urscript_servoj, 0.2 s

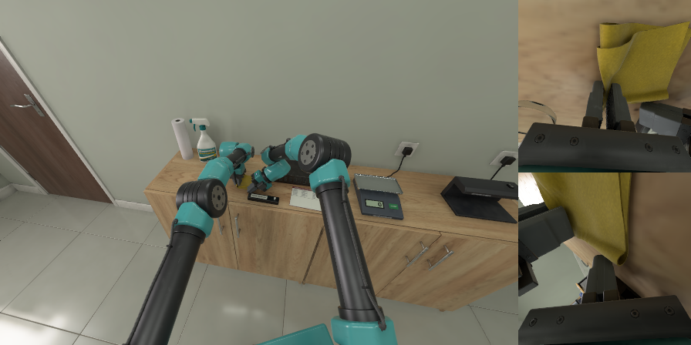R joints 3 59 72 37 52 -16, 732 -140 18, 8 75 -66, -17 -64 -75, 0. L joints -23 82 35 -12 70 -1, 798 -89 24, -4 -12 -99, -49 -86 12, 9. Camera 52 -20 711, 74 -18 -65, -24 -97 0
servoj([0.0478, 1.0307, 1.2537, 0.6533, 0.9105, -0.2785]) # right
rq_move(255) # right
servoj([-0.4040, 1.4267, 0.6192, -0.2100, 1.2284, -0.0241]) # left
rq_move(230) # left

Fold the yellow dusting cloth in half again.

servoj([0.0480, 1.0332, 1.2532, 0.6493, 0.9095, -0.2732]) # right
servoj([-0.4017, 1.4308, 0.6083, -0.2106, 1.2352, -0.0283]) # left
rq_move(214) # left
